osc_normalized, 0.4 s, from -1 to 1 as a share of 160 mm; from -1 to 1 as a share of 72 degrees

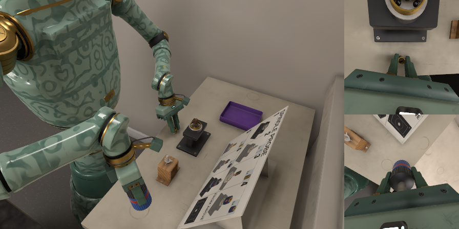R 394 -285 190, 25 -3 -97, 67 -72 20, 52. L 352 116 29, 31 -14 -94, -38 -92 1, 17. Base. Camera 587 -573 755, -25 70 -67, 94 35 1

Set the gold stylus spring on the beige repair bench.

[0.000, 0.000, 0.000, 0.000, 0.000, 0.000, 0.25, 0.001, -0.001, -0.004, 0.000, 0.000, 0.000, 0.39, 0.000, 0.000, 0.000]
